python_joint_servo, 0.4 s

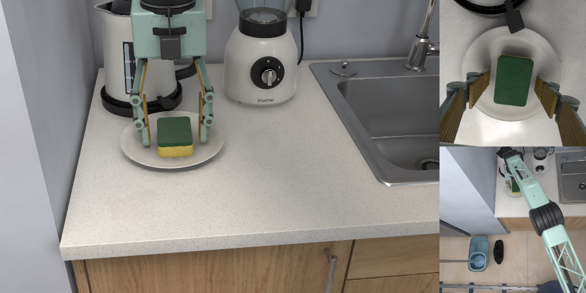R joints -21 74 36 0 70 21, 1048 400 38, 0 0 -100, 0 -100 0, 93. Torso joints 244. Camera 265 406 530, 82 -10 -56, -11 -99 1
arm.servo_j([-0.374, 1.291, 0.636, 0.000, 1.213, 0.373])
arm.gripper.move(0.093)
torso.move(0.244)

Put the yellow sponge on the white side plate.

arm.servo_j([-0.374, 1.264, 0.651, 0.000, 1.225, 0.373])
